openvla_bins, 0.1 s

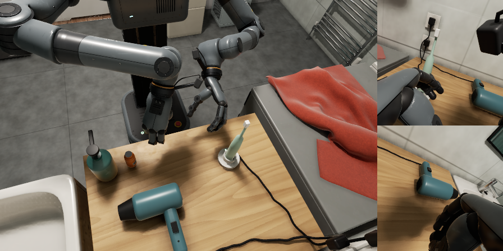R -82 28 690, -8 52 85, -27 81 -52, 18, tips 18 27 123, 25 61 124, 6 62 125, -13 42 58. L 39 -16 711, -55 83 14, -76 -56 32, 65, tips 17 -6 124, 27 -87 124, 6 -88 125, -16 -87 121. Camera 699, 8 -51 -85

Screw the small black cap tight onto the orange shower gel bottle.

127 127 126 128 126 125 7 128 128 128 128 128 128 128 128 128 128 128 128 125 129 129 129 125 125 171 128 128 128 128 128 128 128 128 128 128 128 128
